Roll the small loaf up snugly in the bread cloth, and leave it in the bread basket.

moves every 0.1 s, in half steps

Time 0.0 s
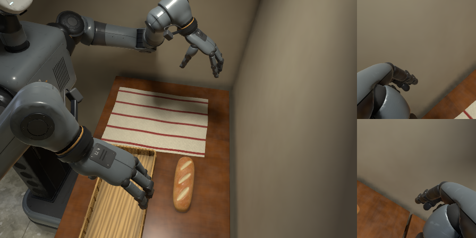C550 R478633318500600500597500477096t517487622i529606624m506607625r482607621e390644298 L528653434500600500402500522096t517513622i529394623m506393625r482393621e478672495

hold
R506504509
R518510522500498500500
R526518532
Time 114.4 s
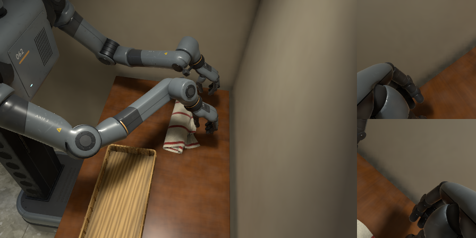C550 R538708418496600500600504498021t517528623i525565625m506565625r486565621e443666364 L544706464499600504400498506021t516472623i525435625m506435624r486435621e440687492

R490476500 L494472499
hold
L500500500500500500500
hold
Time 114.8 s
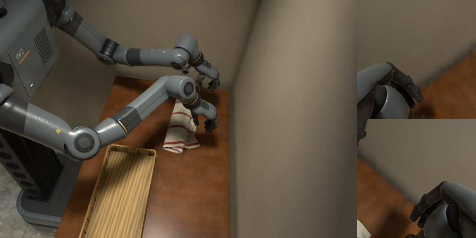C550 R537707418496600500600504497021t517528623i525565625m506565625r486565621e443667363 L543704464500600504400499505021t516472623i525435625m506435624r486435621e440687492

L500500500
hold
hold
L502494502500498498500
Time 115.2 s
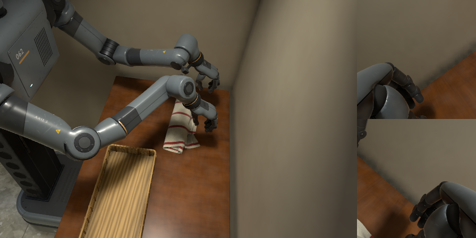C550 R537707418496600500600504497021t517528623i525565625m506565625r486565621e443667363 L543704464500600504400499505021t516472623i525435625m506435624r486435621e440687492

L507478504499498494500e507494516
L515454507498498489500e514484531
L520428510499498484500e520474543
L524404511499498477500e524464552
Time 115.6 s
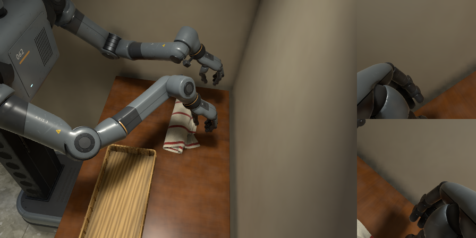C550 R537707418496600500600504497021t517528623i525565625m506565625r486565621e443667363 L547692466510599504401509503021t516472623i525435625m506435624r486435621e442684498

L521388508497500473500e524454564
L514380503497502473500e524442572
L503502507498500500500
L503504505
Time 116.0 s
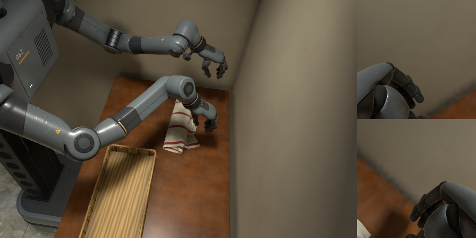C550 R537706418496600500600504497021t517528623i525565625m506565625r486565621e443667363 L548685465515599503401515504021t516472623i525435625m506435624r486434621e444680502

hold
hold
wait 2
Le497512477
Le494520452
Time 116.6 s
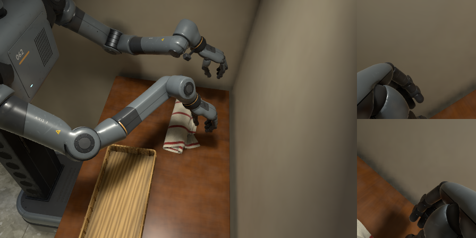C550 R537707418496600500600504497021t517528623i525565625m506565625r486565621e443667363 L549685466515599503401515503021t516472623i525435625m506435624r486434621e444681500

Le492522441
Le492518439
Le494514442
hold
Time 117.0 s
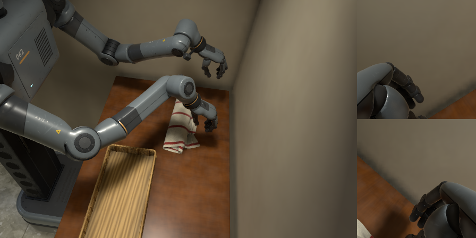C550 R537707418496600500600504497021t517528623i525565625m506565625r486565621e443667363 L548686466515599502401515503021t516472623i525435625m506435624r486434621e442685488

hold
hold
hold
hold
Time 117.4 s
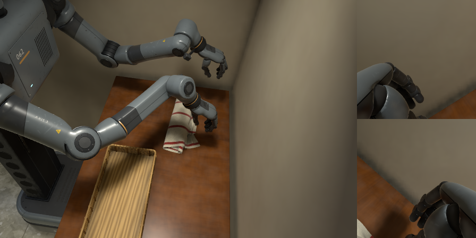C550 R537707419496600500600504497021t517528623i525565625m506565625r486565621e443667363 L548686466515599502401515503021t516472623i525435625m506435624r486434621e442685487

L496476499502498492500
L494452499501496486500e498500510
L492440498502496482500
L492440498502496482500
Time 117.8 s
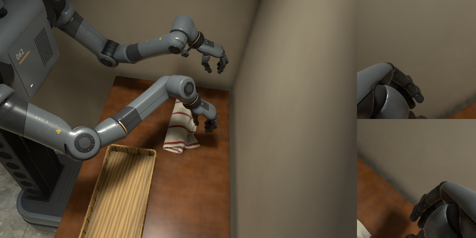C550 R537707418496600500600504497021t517528623i525565625m506565625r486565621e443667363 L548677466523597504403523501021t516472623i525435625m506435624r486434621e442685488

L493444496502496482500
R500500500 L496448499501496484500
L498468502
L498488502501500496500
